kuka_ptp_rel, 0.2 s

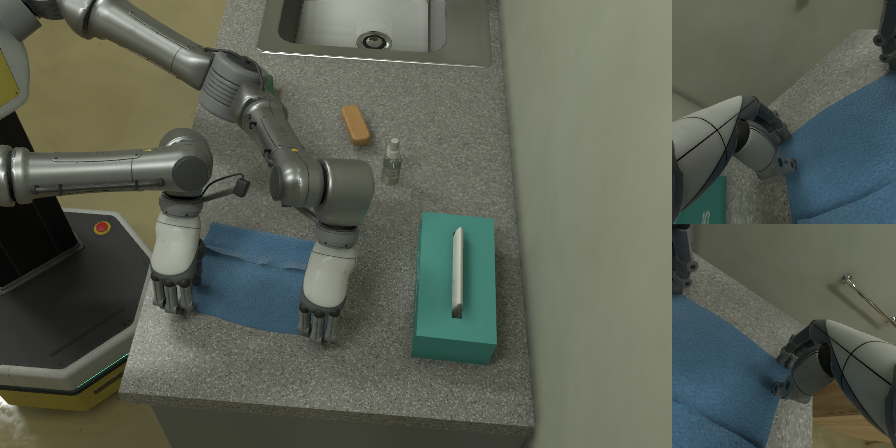R joints 103 5 -89 49 -104 97 -65, 662 127 18, 0 0 -100, 61 -79 0, 30, tips 15 28 135, 25 73 135, 6 74 135, -11 74 131. L joints 65 37 -30 59 75 -77 -29, 828 252 16, 0 0 -100, -62 79 0, 30, tips 15 -28 134, 25 -73 135, 6 -74 135, -11 -75 132. Torso joints 649. Camera 1247 -91 1003, -44 40 -81, 65 76 2

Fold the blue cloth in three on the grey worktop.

R: PTP_REL {A1 -0.06, A2 -0.03, A3 -0.03, A4 -0.03, A5 -0.02, A6 -0.04, A7 0.00}
R: GRIP(29.3)
L: PTP_REL {A1 0.19, A2 -0.23, A3 -0.07, A4 -0.73, A5 0.02, A6 0.16, A7 -0.43}
L: GRIP(30.1)
